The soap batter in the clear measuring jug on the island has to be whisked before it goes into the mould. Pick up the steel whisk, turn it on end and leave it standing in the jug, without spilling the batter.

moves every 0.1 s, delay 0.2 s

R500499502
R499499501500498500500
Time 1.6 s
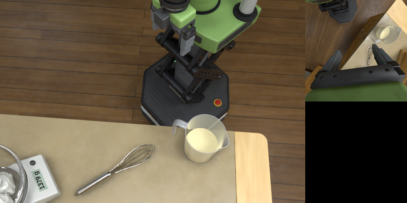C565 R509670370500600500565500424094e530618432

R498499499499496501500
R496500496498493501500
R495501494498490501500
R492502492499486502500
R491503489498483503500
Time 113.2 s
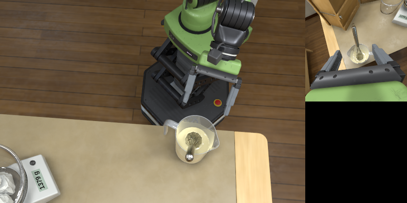C565 R530685329476569432406501534093e550645434

hold
hold
hold
hold
hold
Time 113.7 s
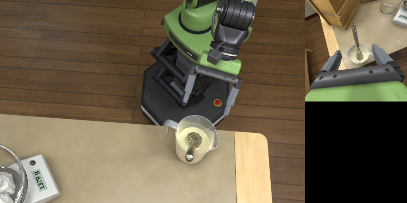C565 R530685329476569432406501534093e550645434

hold
hold
hold
hold
hold
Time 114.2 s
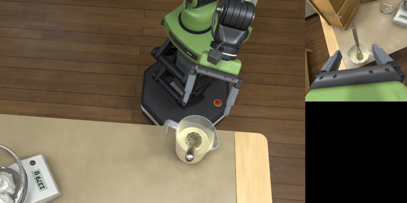C565 R530685329476569432406501534093e550645434

hold
hold
hold
hold
hold
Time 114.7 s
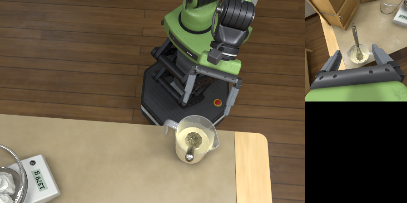C565 R530685329476569432406501534093e550645434

hold
hold
hold
hold
hold
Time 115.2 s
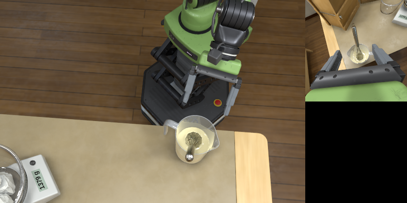C565 R530685329476569432406501534093e550645434

hold
hold
hold
hold
hold
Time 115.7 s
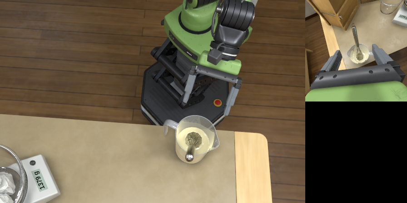C565 R530685329476569432406501534093e550645434

hold
hold
hold
hold
hold
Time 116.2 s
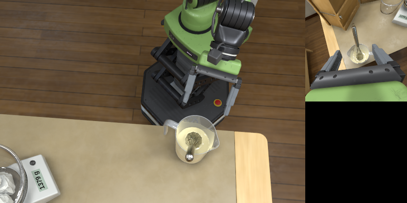C565 R530685329476569432406501534093e550645434

done
